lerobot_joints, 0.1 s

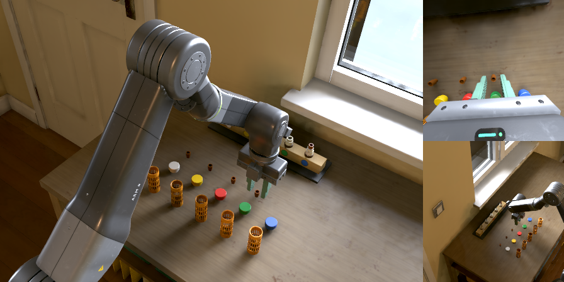R joints 1 51 79 0 50 -1, 607 -72 29, -1 0 -100, 1 -100 0, 30. Torso joints 455. Base. Camera -86 -402 940, 59 40 -70, 59 -81 3
{"j1.pos": 0.7, "j2.pos": 51.3, "j3.pos": 78.8, "j4.pos": 0.0, "j5.pos": 50.2, "j6.pos": -1.1, "grip.pos": 27, "t1.pos": 455.0, "forward.pos": 0.0, "left.pos": 0.0, "turn_left.pos": 0.0}

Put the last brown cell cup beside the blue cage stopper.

{"j1.pos": 0.9, "j2.pos": 50.0, "j3.pos": 77.4, "j4.pos": 0.0, "j5.pos": 52.9, "j6.pos": -1.3, "grip.pos": 27, "t1.pos": 455.0, "forward.pos": 0.0, "left.pos": 0.0, "turn_left.pos": 0.0}
